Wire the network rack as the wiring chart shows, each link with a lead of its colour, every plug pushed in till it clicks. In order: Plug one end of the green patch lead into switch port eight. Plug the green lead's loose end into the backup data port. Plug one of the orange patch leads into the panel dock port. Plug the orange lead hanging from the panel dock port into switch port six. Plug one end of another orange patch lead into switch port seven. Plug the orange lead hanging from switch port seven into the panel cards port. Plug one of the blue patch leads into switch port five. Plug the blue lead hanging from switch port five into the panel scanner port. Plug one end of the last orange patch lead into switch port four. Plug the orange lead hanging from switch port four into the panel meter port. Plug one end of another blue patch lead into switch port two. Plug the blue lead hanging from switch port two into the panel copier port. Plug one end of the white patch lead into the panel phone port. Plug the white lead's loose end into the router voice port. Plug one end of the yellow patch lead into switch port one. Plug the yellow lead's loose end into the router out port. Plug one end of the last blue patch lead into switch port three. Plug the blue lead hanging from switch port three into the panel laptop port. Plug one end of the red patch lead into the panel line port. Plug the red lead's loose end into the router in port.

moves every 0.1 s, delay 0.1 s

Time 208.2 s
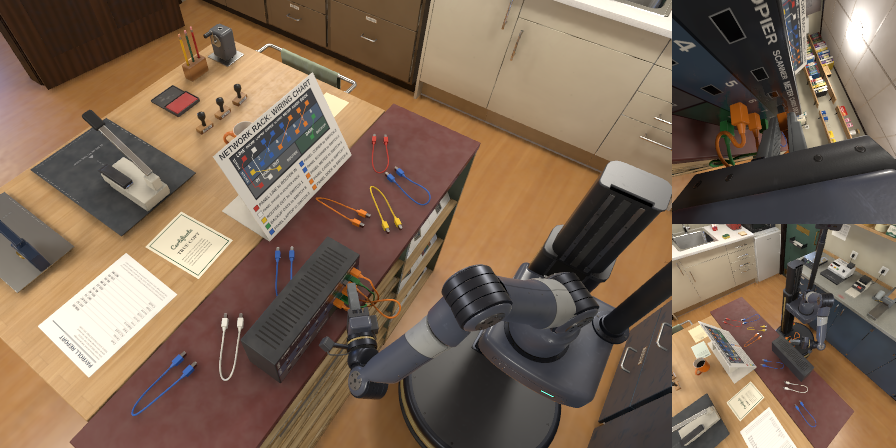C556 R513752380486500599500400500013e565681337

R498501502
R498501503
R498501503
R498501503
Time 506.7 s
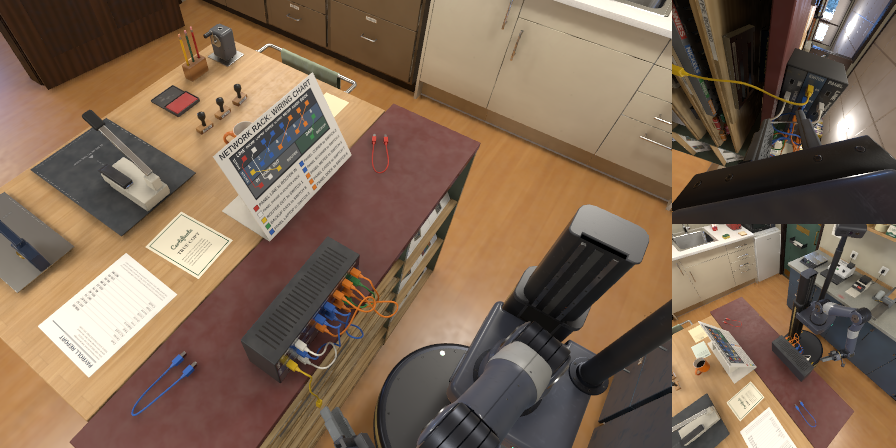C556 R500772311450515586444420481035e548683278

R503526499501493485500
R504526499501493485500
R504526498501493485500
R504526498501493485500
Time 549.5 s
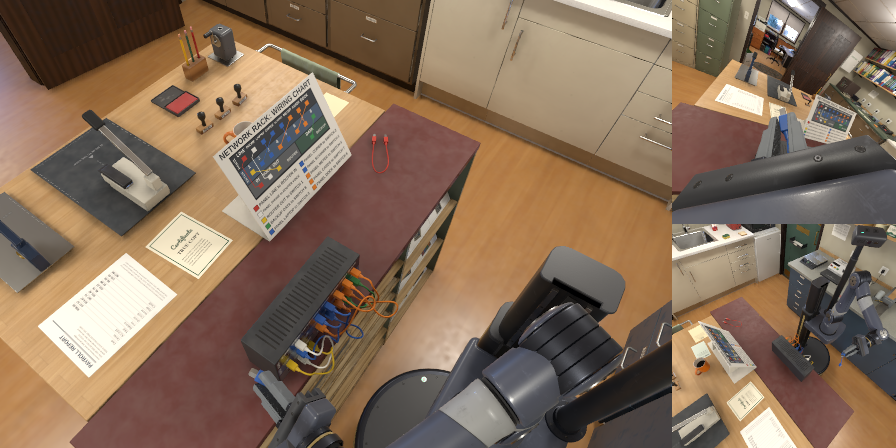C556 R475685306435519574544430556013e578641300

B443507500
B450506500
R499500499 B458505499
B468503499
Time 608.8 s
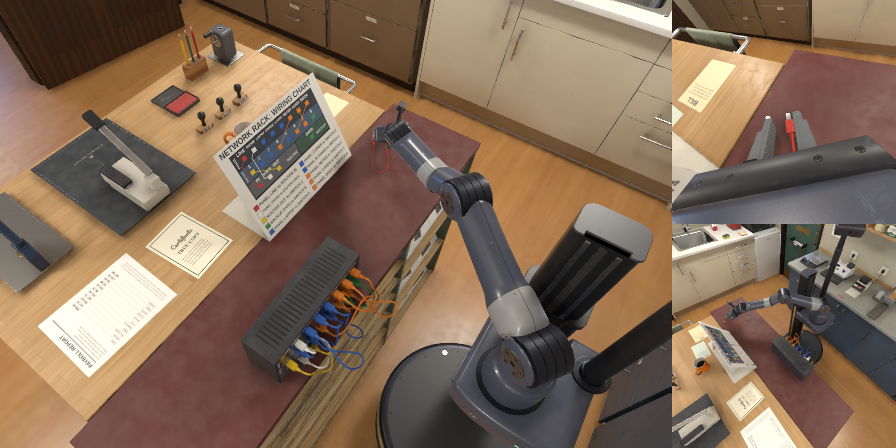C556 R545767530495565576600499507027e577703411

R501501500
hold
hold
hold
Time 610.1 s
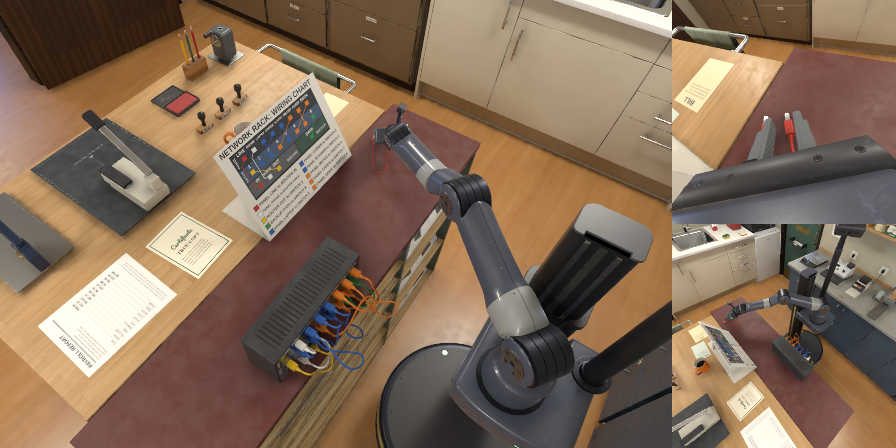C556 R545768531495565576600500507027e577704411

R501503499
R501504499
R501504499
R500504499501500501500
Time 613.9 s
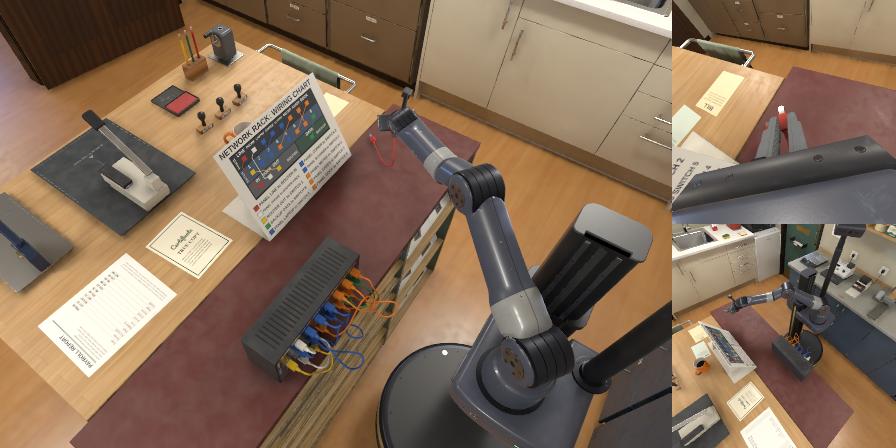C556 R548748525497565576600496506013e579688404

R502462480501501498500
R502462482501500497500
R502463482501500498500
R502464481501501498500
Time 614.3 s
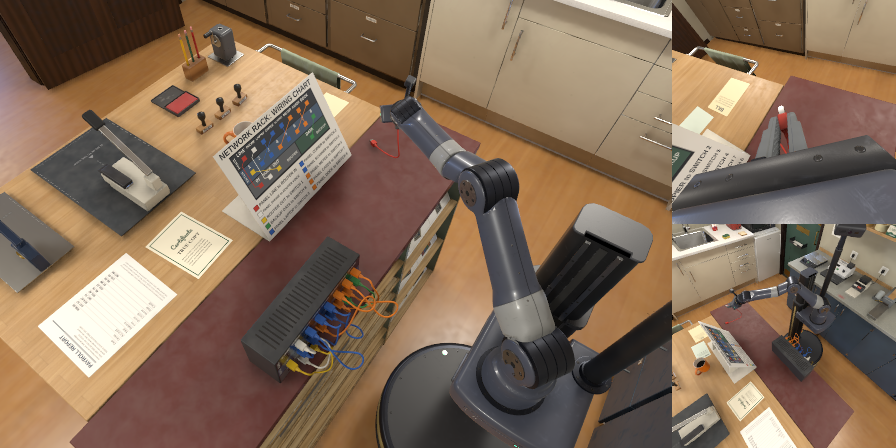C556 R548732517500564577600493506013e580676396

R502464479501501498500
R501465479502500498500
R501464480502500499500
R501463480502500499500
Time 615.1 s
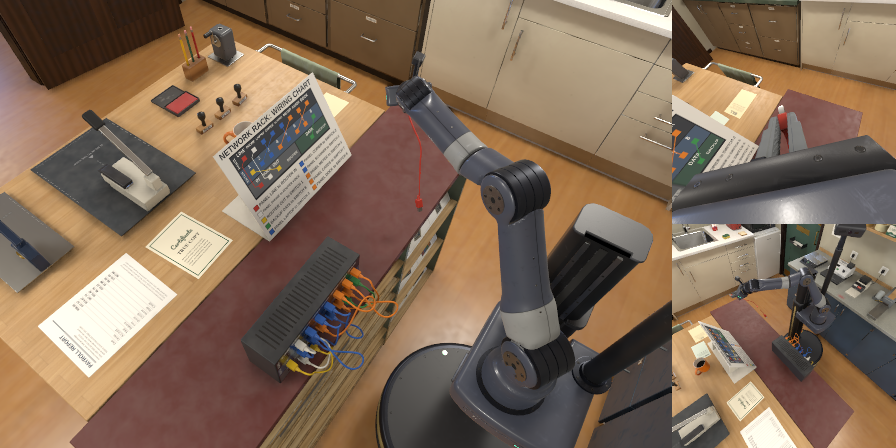C556 R549701501504559580599489504013e584658378

R497466477503500499500
R495469474503499499500
R492470473
R491472473502499499500
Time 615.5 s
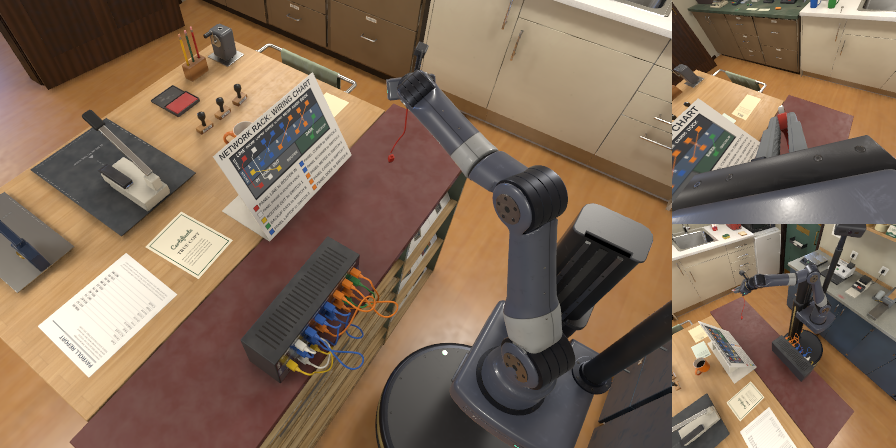C556 R548687492504555583599487504013e586652369

R489474471502498499500
R488475468502497499500
R487475468502497499500
R487475470502497499500
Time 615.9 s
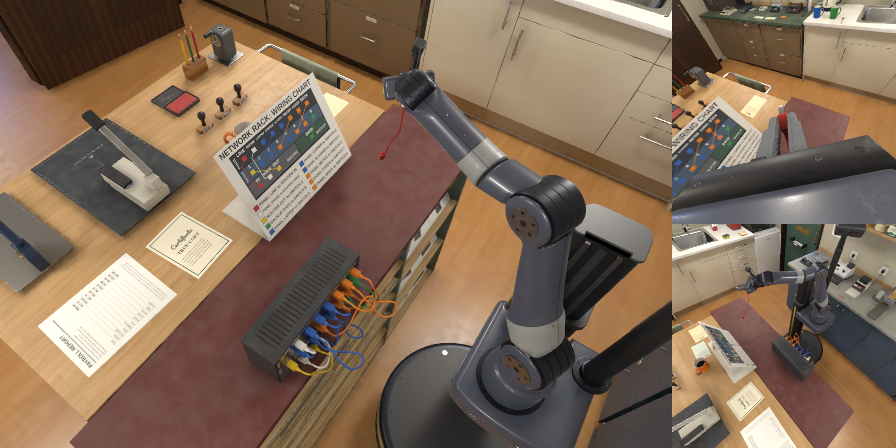C556 R543676479502553585599486506013e589648359

R488475469502497500500
R490476471502497500500
R493484480
R498495493
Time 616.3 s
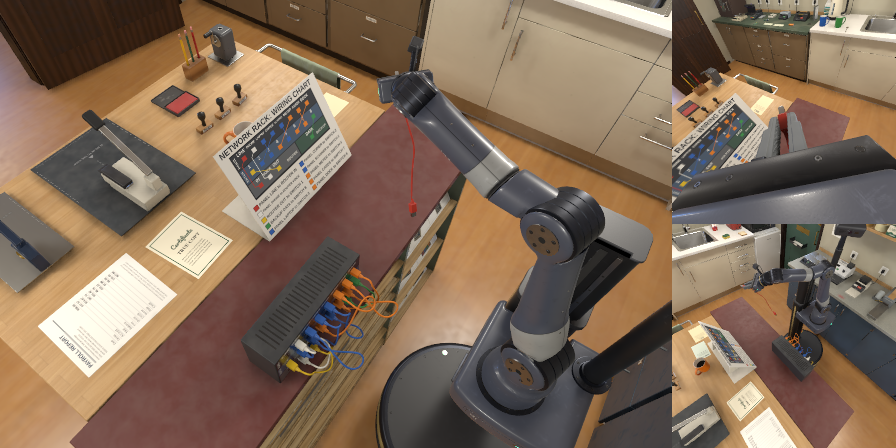C556 R538665466499550587598485510013e592645350

R500500500
hold
hold
hold
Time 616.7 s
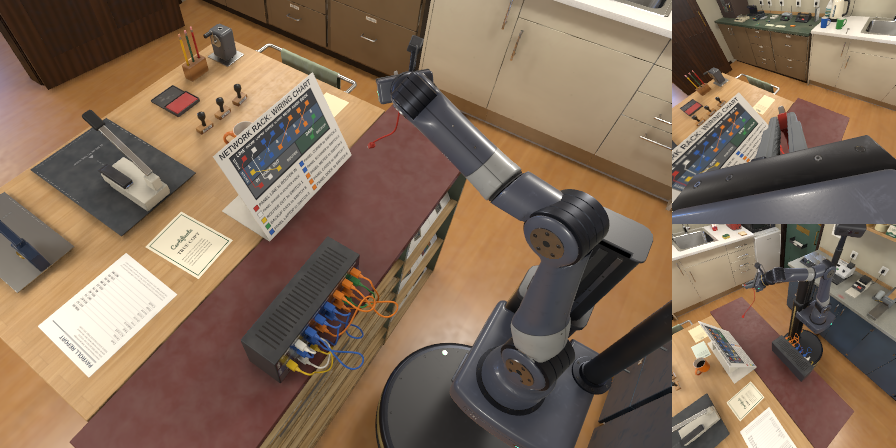C556 R538664465498550587598485511013e592644349

hold
R500500500
hold
hold
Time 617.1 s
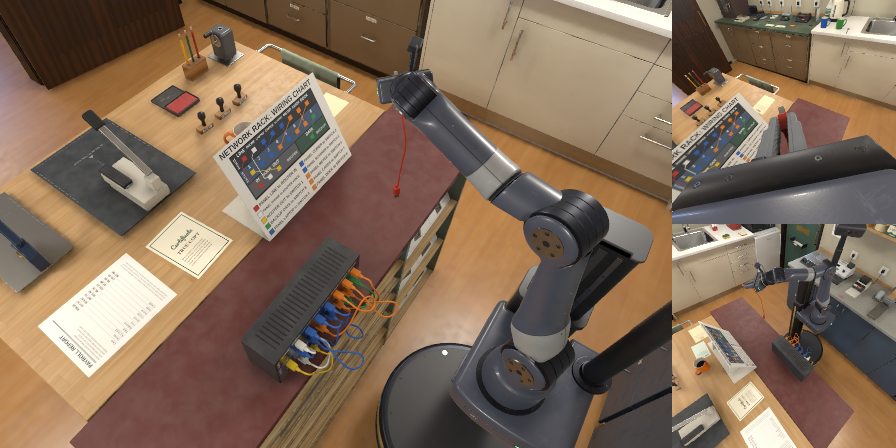C556 R538664465498550587598485511013e592644349

hold
R495491484501498500500
R489483470502496500500
R486481463502496500500
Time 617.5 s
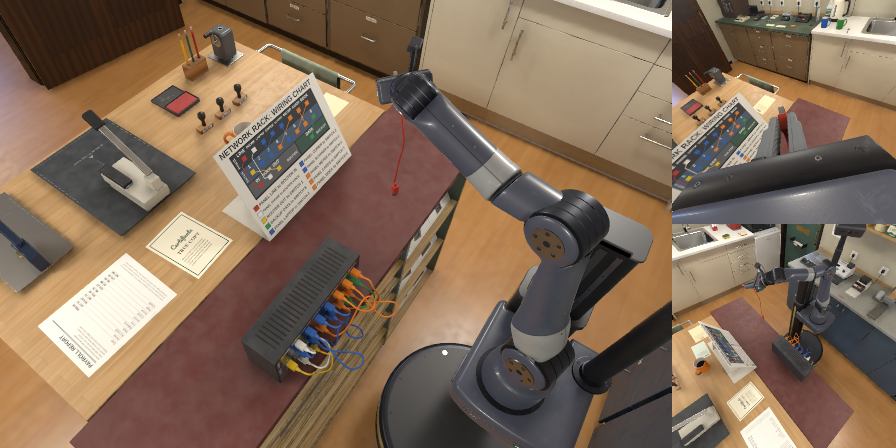C556 R537663463497550587598484512013e593644348

R485485465501495500500
R482489464501494499500
R480493463500494498500
R479497464500494498500
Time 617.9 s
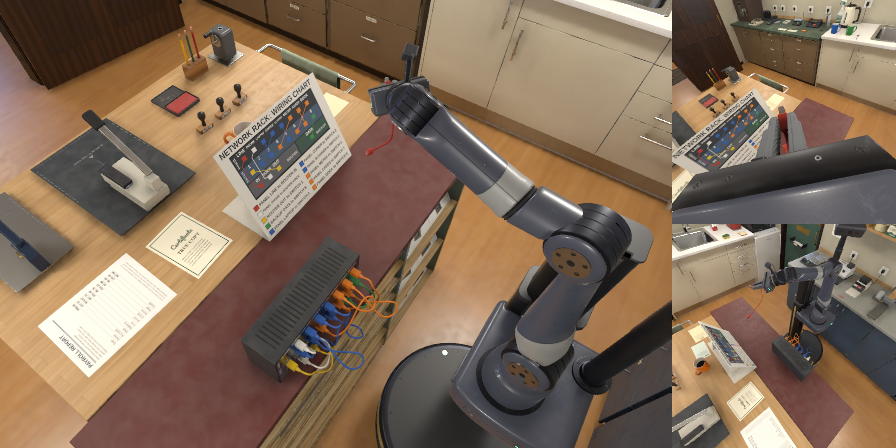C556 R530656447491547588597484519013e597642340

R479500467500494498500
R479500466500494498500
R477500465500493497500
R478500465500493497500
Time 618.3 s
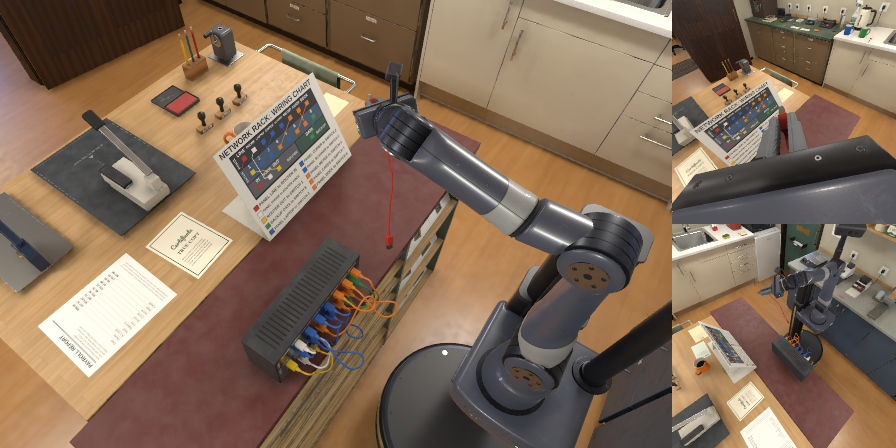C556 R521655432485547587594480527013e599641335

R477501464500493498500
R477501464500493498500
R476500463500493498500
R478500464500493498500
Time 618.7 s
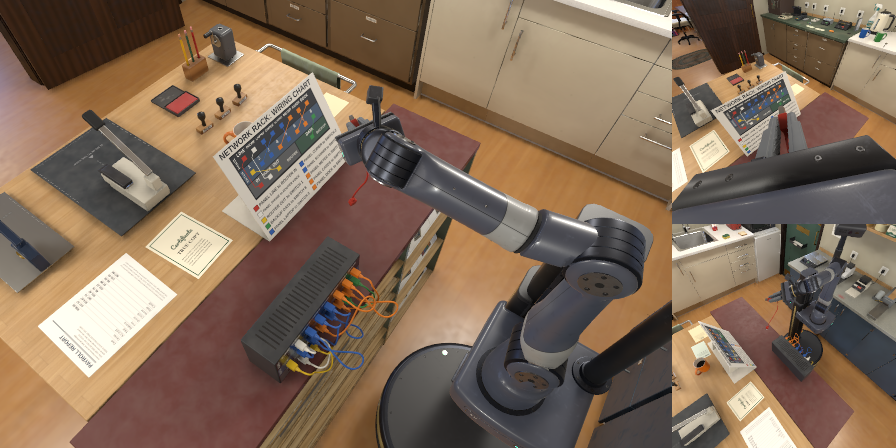C556 R511656417478548585590477537013e600641333

R479500464500493498500
R480500464501493498500
R479500464501493498500
R479501464501493498500
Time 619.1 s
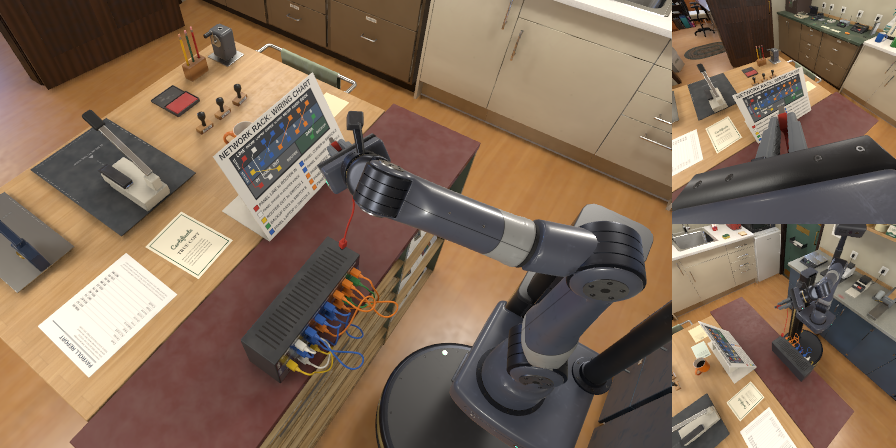C556 R502656401471548583585474545013e600641332

R480502463501493498500
R483500463501493498500
R486498463501494498500
R488498462501493498500
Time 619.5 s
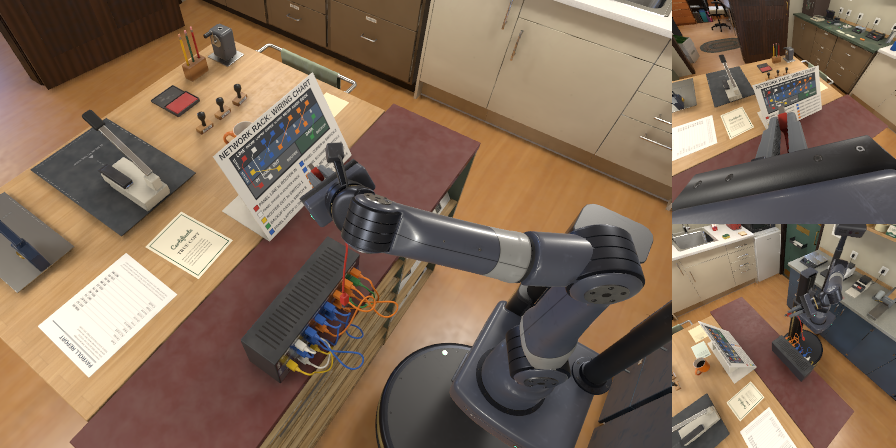C556 R493656385464547580579470553013e598641331

R490499460501493498500
R492500459502493498500
R493501459502493498500
R494502459502493498500
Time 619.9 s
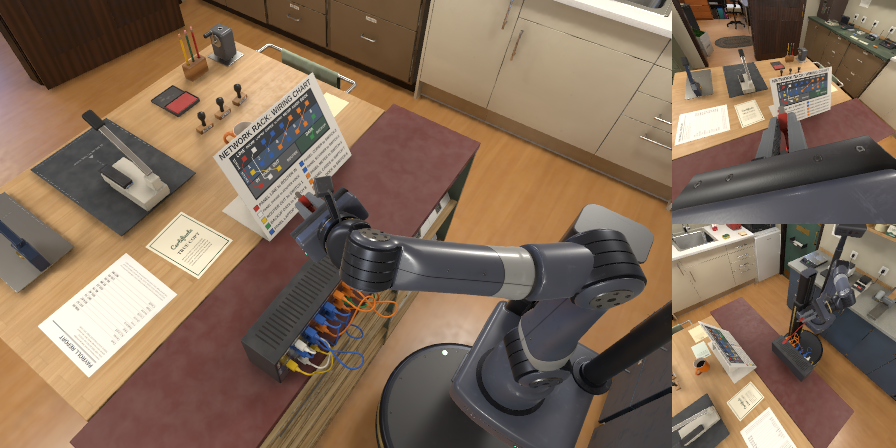C556 R489656368457547578573466560013e597642329

R495502461501493498500
R495502460501493498500
R496500460502494498500
R495499460502494499500
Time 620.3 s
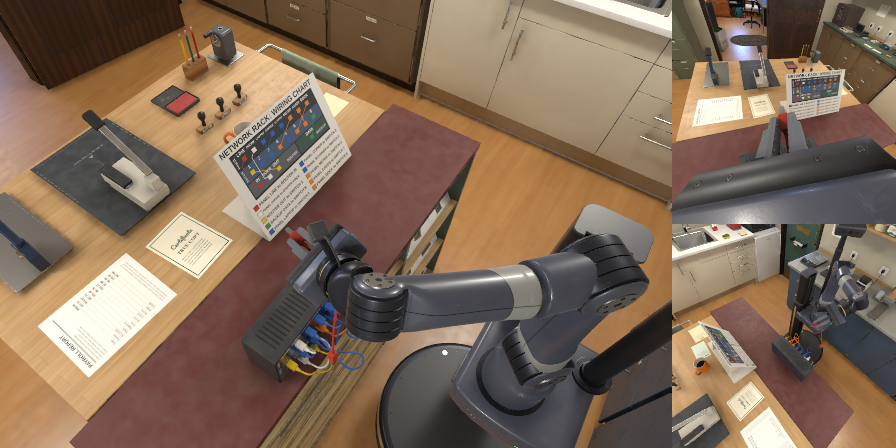C556 R487657350451546574565463566013e596642327

R495500459502494499500
R495505461503495498500
R496510464504495496500
R498517468505496495500
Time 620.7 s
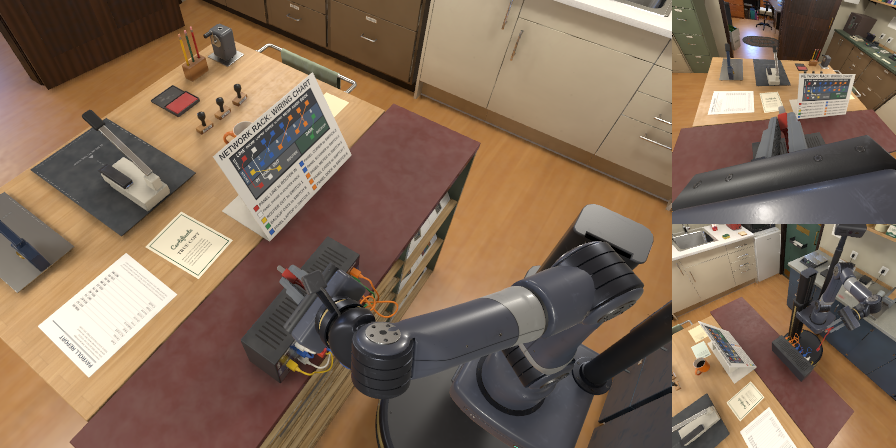C556 R485657332446544572558458570013e593642323

R500522473505498494500
R501515484503499496500
hold
R501500501
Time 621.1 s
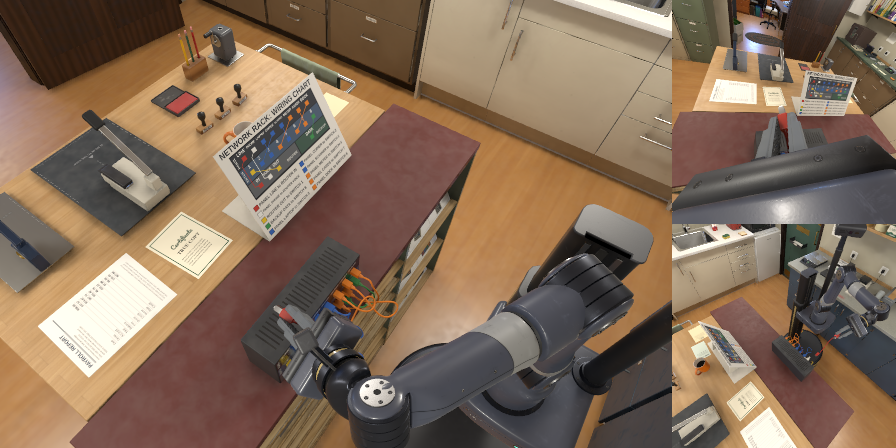C556 R484665321446543572552450569013e589643319

hold
hold
hold
hold
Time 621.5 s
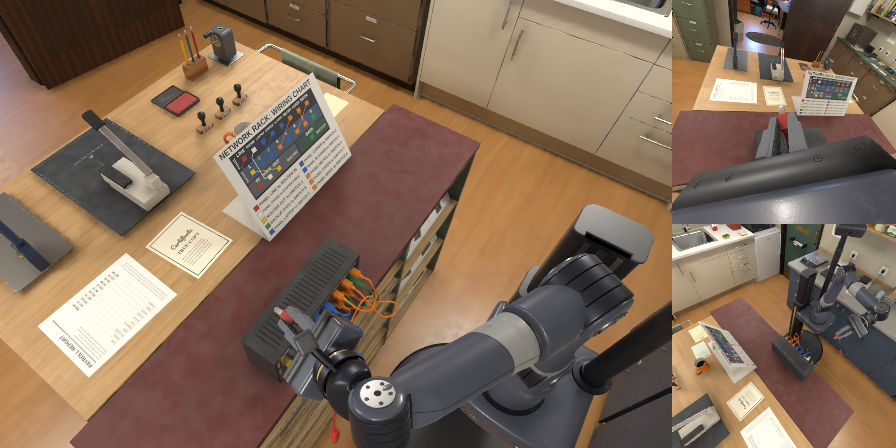C556 R484665321446544572552450569013e590643320

R500500502
hold
hold
hold
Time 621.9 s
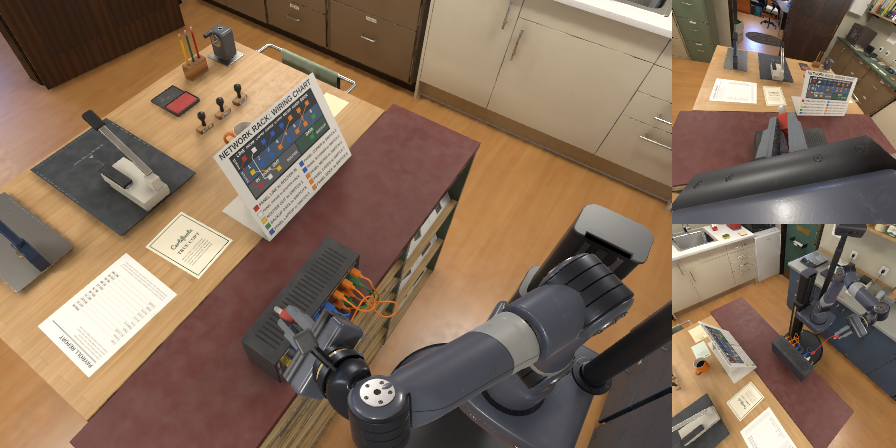C556 R484665321446544572552450569013e590643320

R502514495504500496500
R504530490508500491500
R505540489509501490500
R506542493509501490500
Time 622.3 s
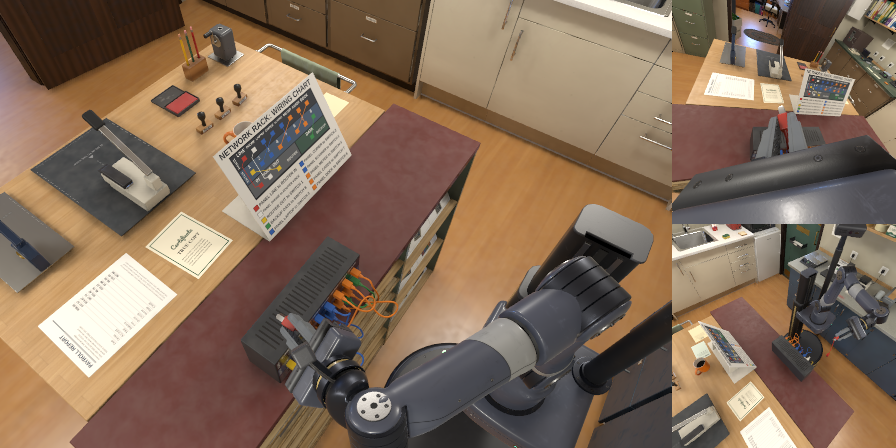C556 R485671319449543575549443566013e588644318

R506540494510501489500
R507540494510501489500
R506539494510501490500
R505537494511500490500
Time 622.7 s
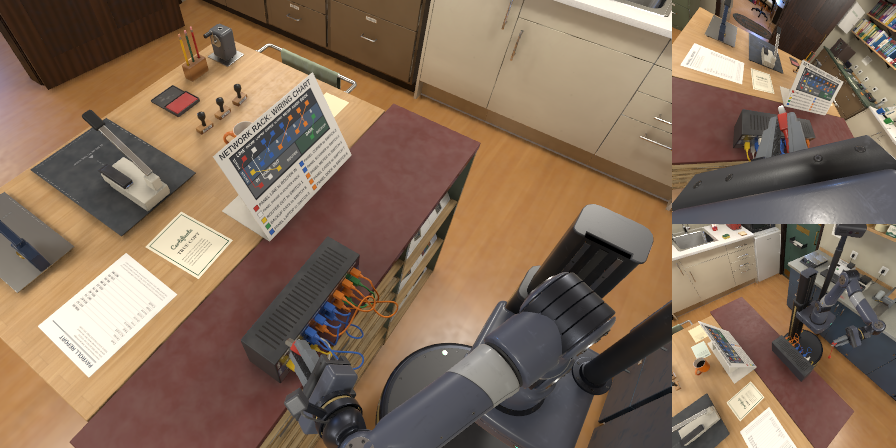C556 R487689316456538581539427556013e582646313

R504538494511501490500
R503538495511501490500
R503536496511501490500
R504535497511502491500
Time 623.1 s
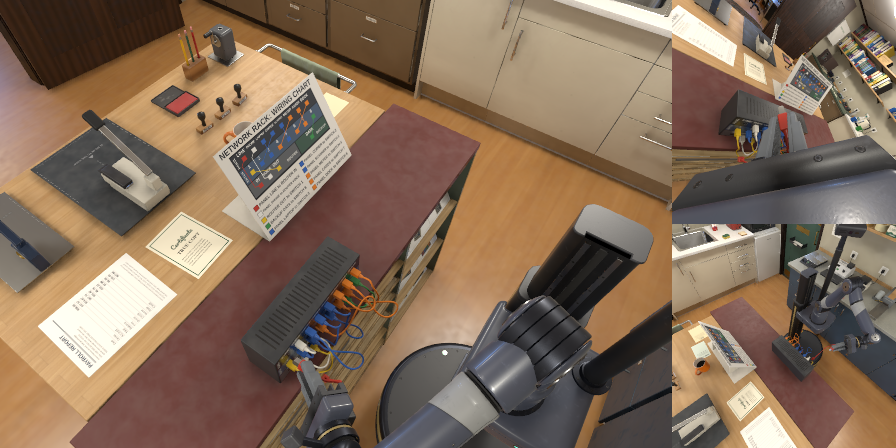C556 R489706313462530588528414542013e574651306

R504536501511502491500
R503537504511502491500
R501537506511502492500
R500536506511503492500
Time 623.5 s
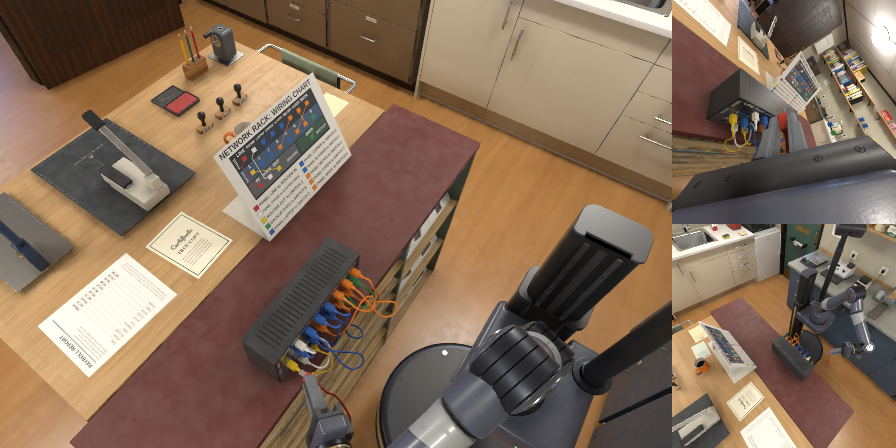C556 R490722313468519593516405525013e564659298

R501536506511503492500
R501536506511502493500
R500532507509501494500
R498527508506501495500
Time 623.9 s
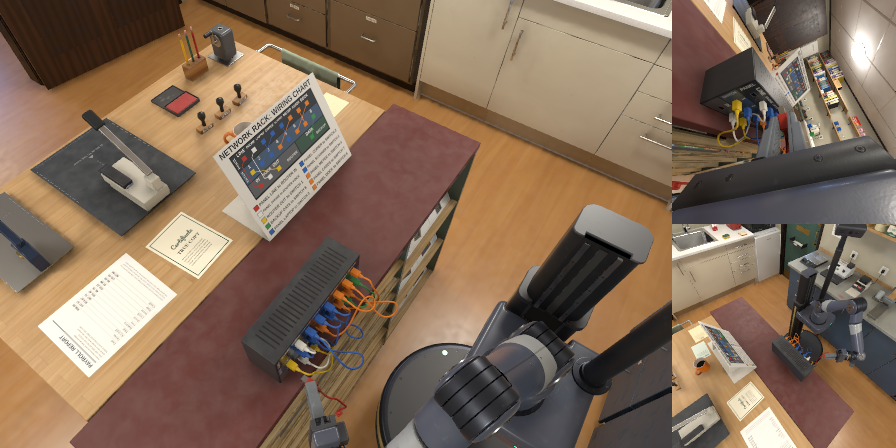C556 R490737315473506596506401508013e553671291

R497522511504501497500
R496516514503500498500
R496510515
R496507516
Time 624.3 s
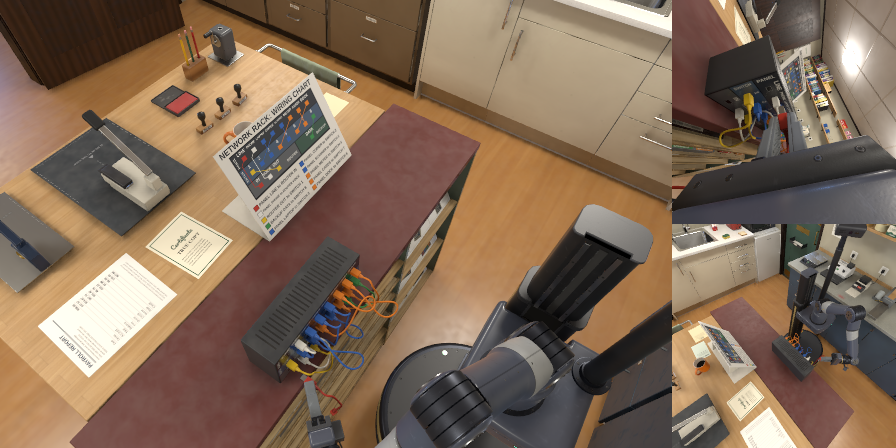C556 R489747320474500597500400501013e546679290

R495505516500500500500
R494505515
R493504513
R492503512
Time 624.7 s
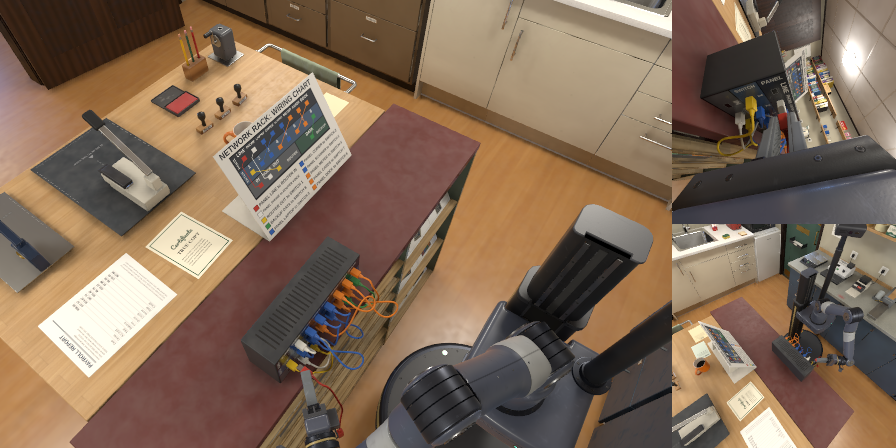C556 R486750326474500597500400500013e543680293

R493502509
R495500506
R497499503
R498499502
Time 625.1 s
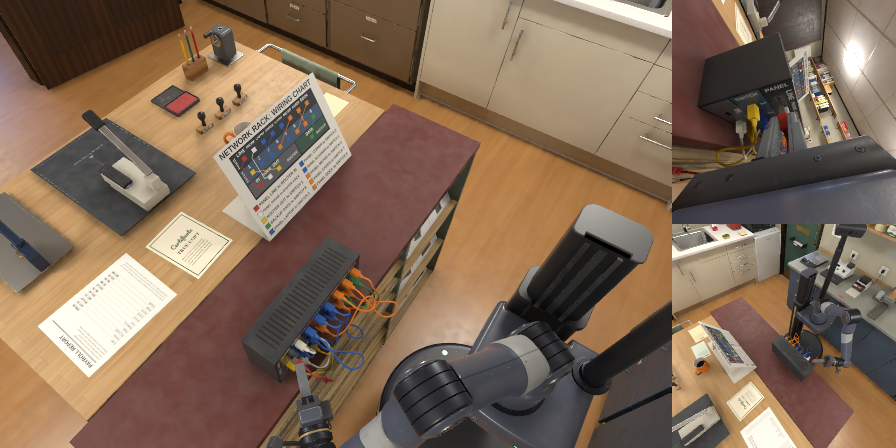C556 R483751330474500597500400500013e541681295

hold
hold
R501500501
hold
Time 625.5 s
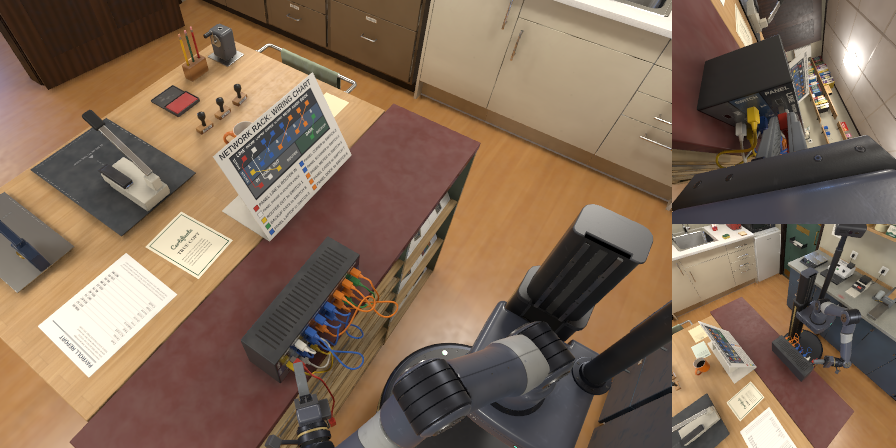C556 R483751330474500597500400500013e540681295

hold
hold
hold
hold
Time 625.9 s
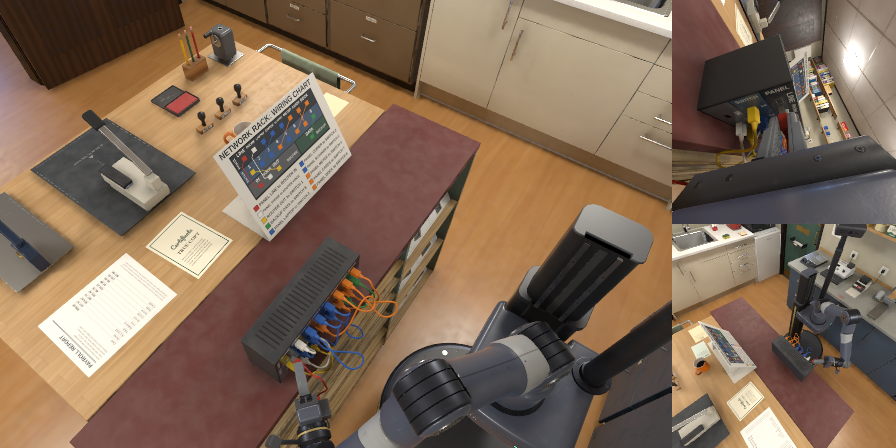C556 R483751331474500597500400500013e540681295

hold
hold
hold
hold
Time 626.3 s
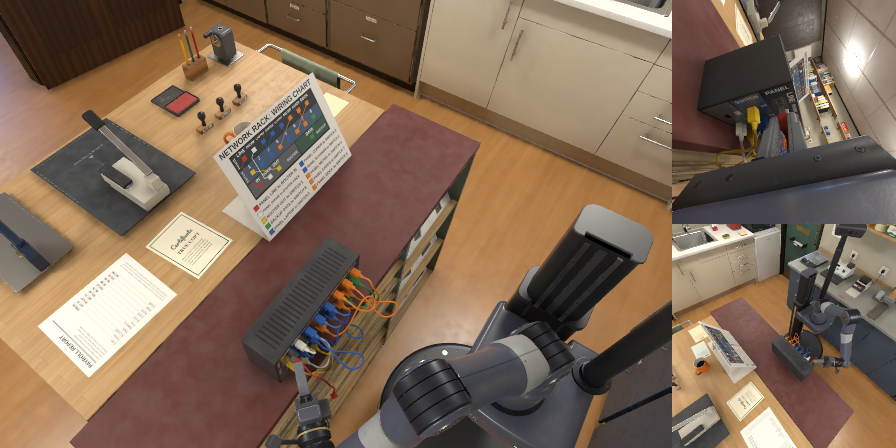C556 R483751331474500597500400500013e540681295

hold
hold
hold
hold
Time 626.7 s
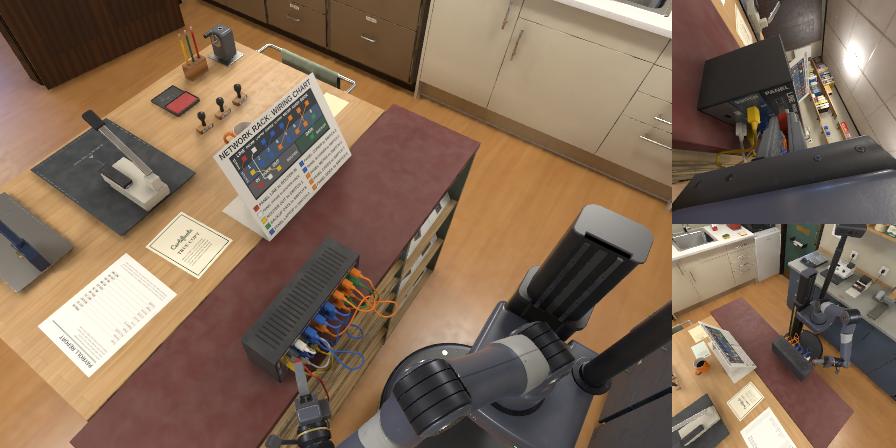C556 R483751331474500597500400500013e540681295

hold
hold
hold
hold
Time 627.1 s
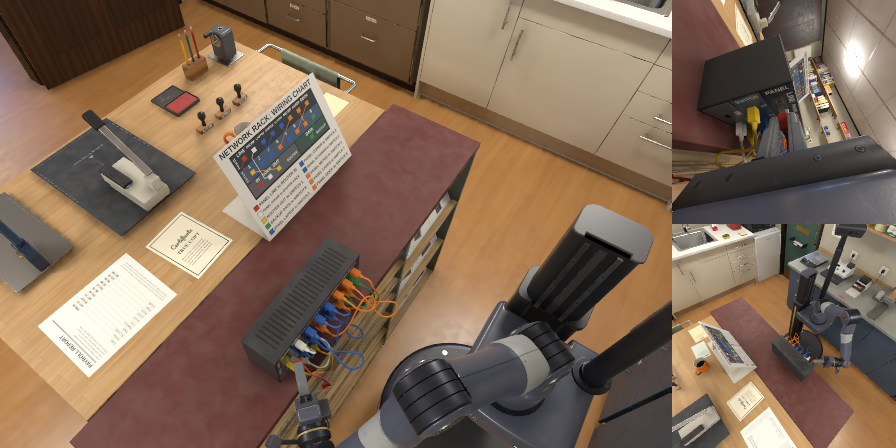C556 R483751331474500597500400500013e540681295

hold
hold
hold
hold
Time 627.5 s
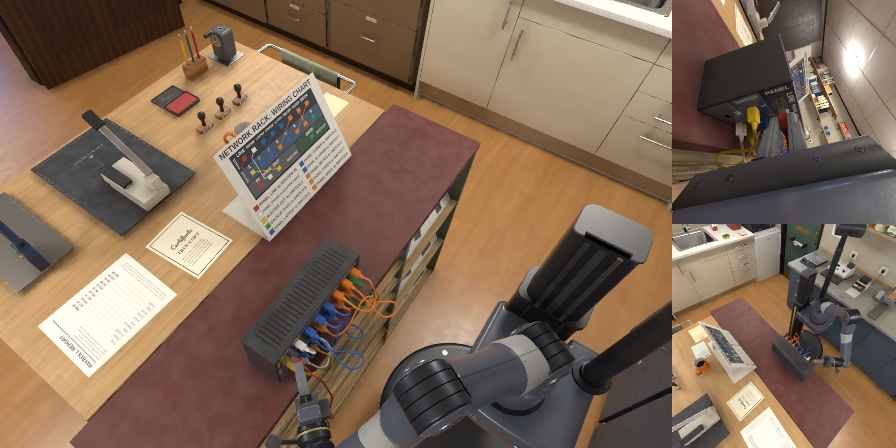C556 R483751331474500597500400500013e540681295

hold
hold
hold
hold
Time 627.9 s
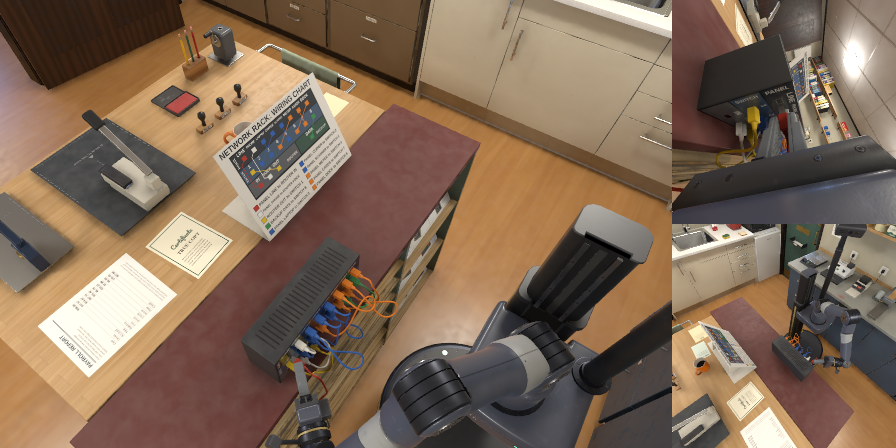C556 R483751331474500597500400500013e540681295

hold
hold
hold
hold
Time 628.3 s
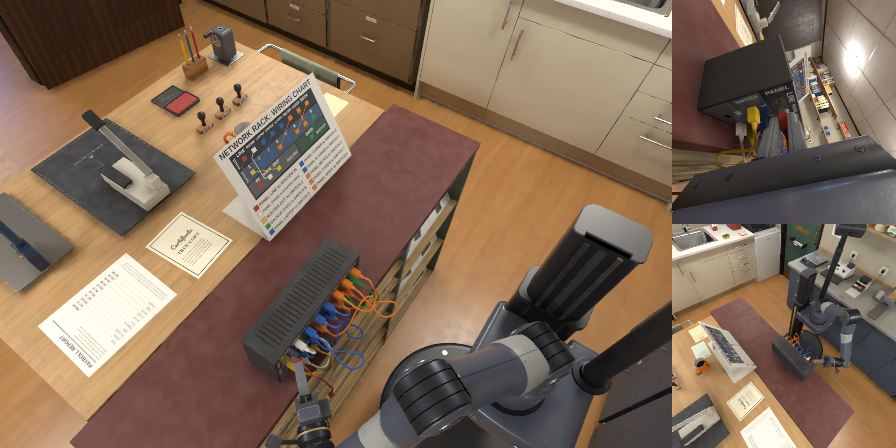C556 R483751331474500597500400500013e540681295

hold
hold
hold
hold
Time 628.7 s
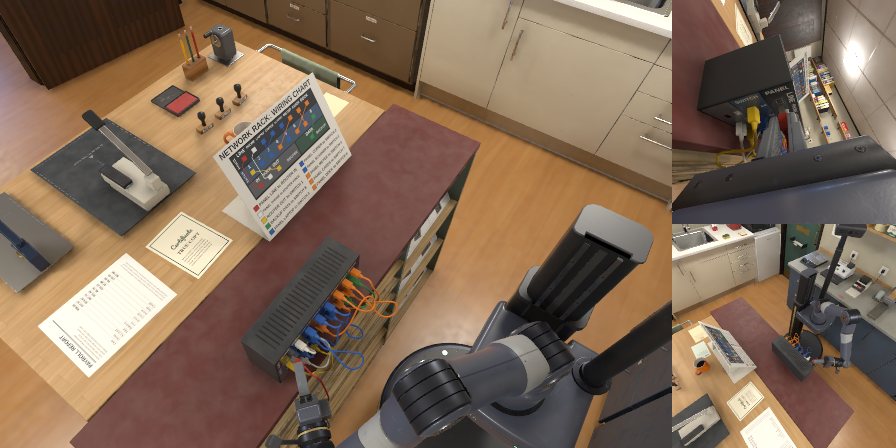C556 R483751331474500597500400500013e540681295

hold
hold
hold
hold
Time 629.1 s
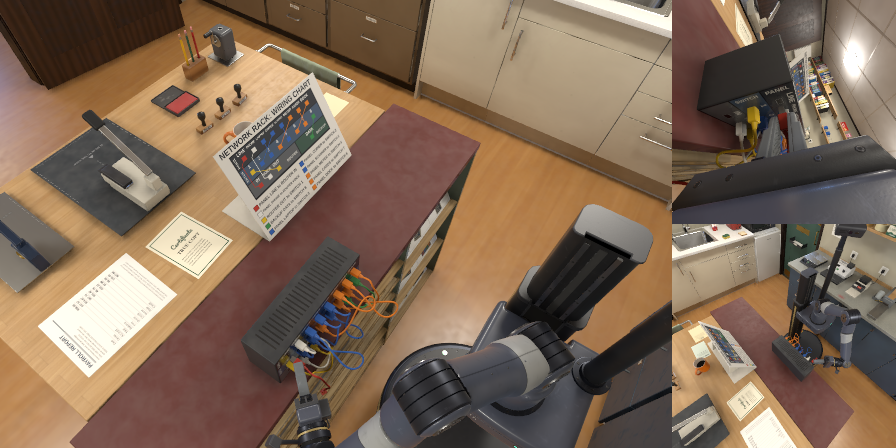C556 R483751331474500597500400500013e540681295

hold
hold
hold
hold
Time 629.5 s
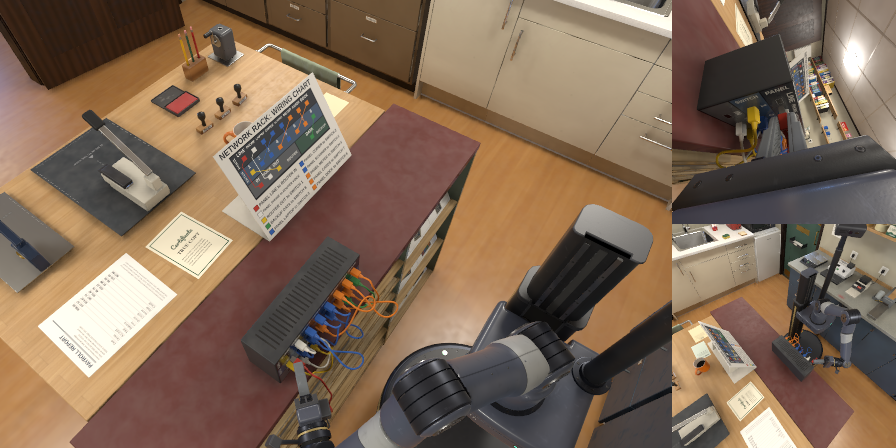C556 R483751331474500597500400500013e540681295

hold
hold
hold
hold
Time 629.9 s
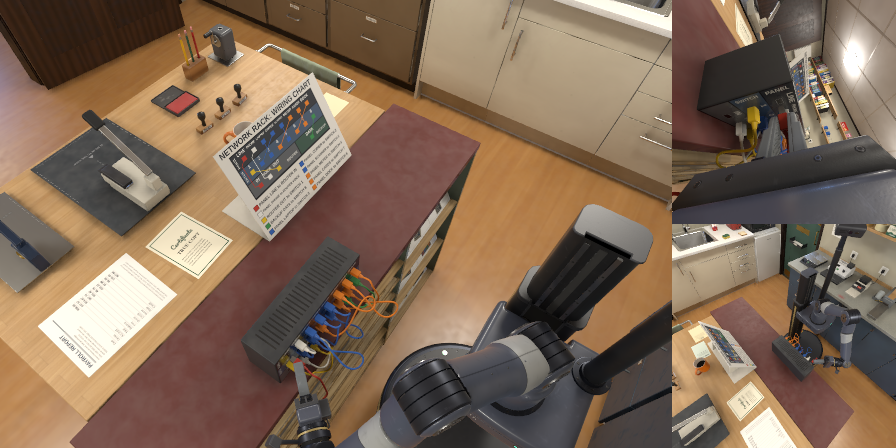C556 R483751331474500597500400500013e540681295

hold
hold
hold
hold
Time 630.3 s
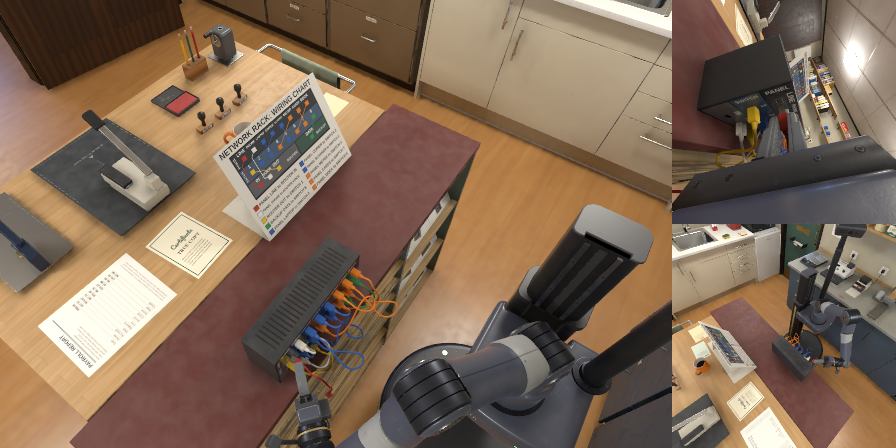C556 R483751331474500597500400500013e540681295

hold
hold
hold
hold
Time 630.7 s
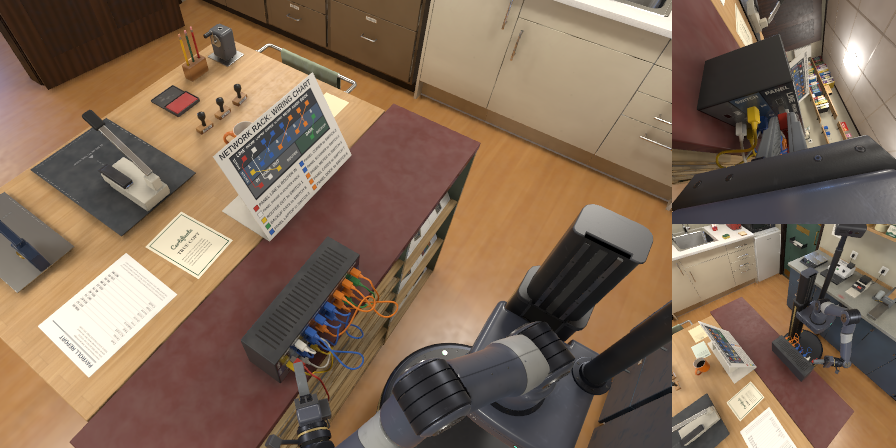C556 R483751331474500597500400500013e540681295

hold
hold
hold
hold
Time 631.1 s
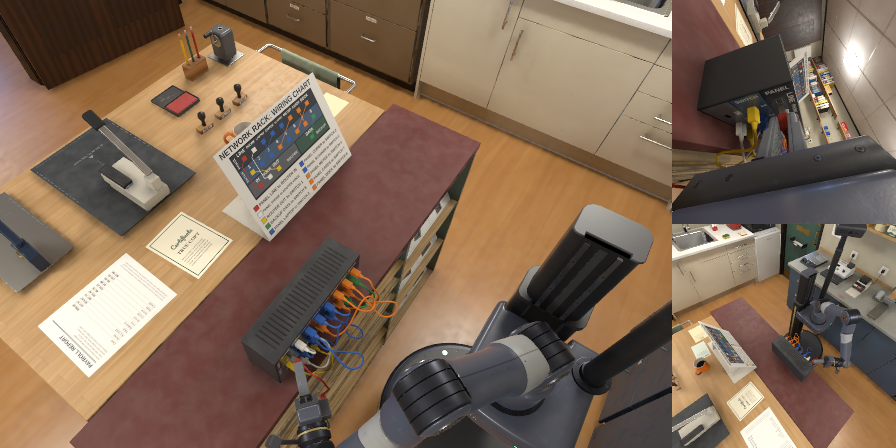C556 R483751331474500597500400500013e540681295

hold
hold
hold
hold
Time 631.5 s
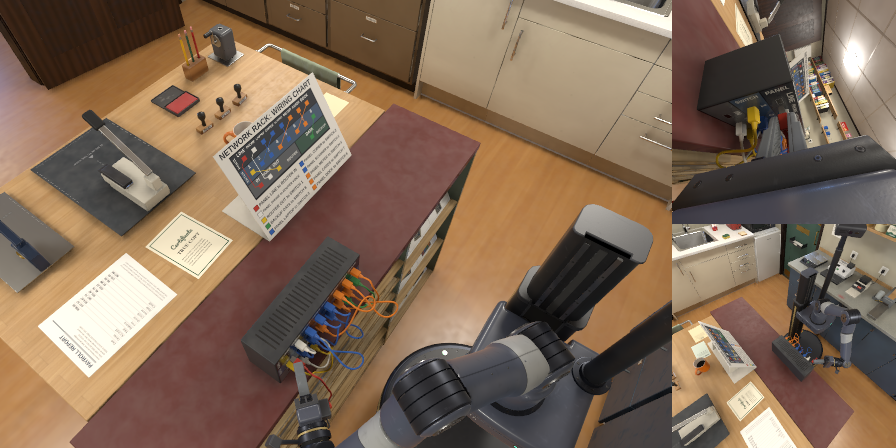C556 R483751331474500597500400500013e540681295

hold
hold
hold
hold
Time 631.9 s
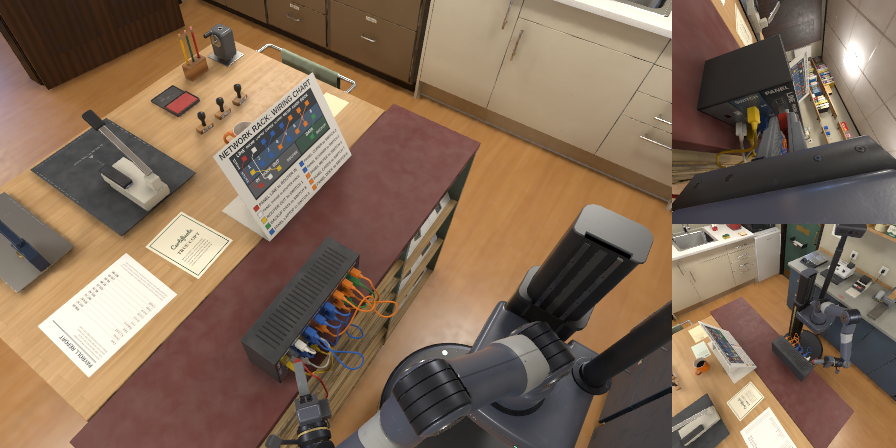C556 R483751331474500597500400500013e540681295

hold
hold
hold
hold
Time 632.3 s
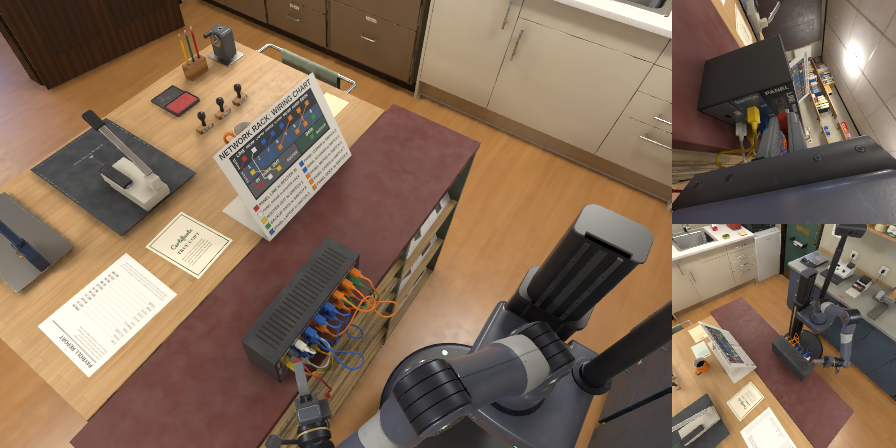C556 R483751331474500597500400500013e540681295

hold
hold
hold
hold
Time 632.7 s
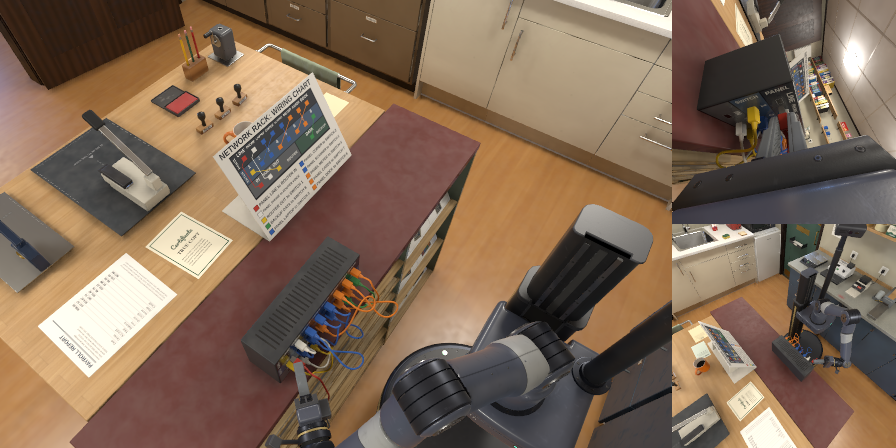C556 R483751331474500597500400500013e540681295

hold
hold
hold
hold
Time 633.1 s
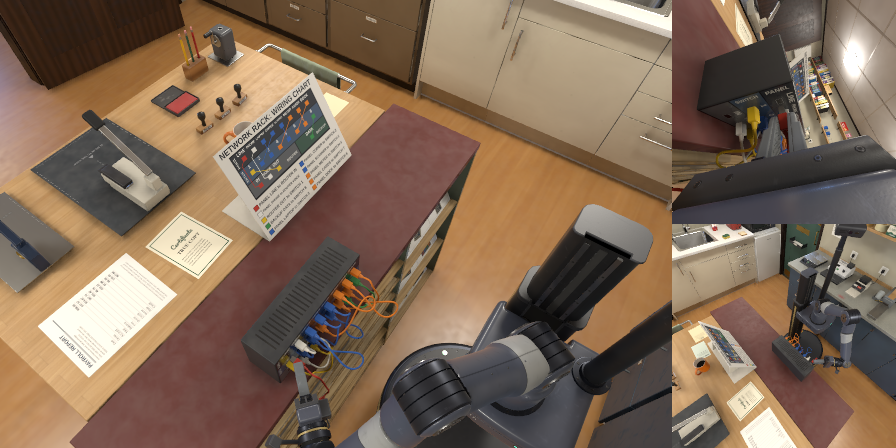C556 R483751331474500597500400500013e540681295

hold
hold
hold
hold
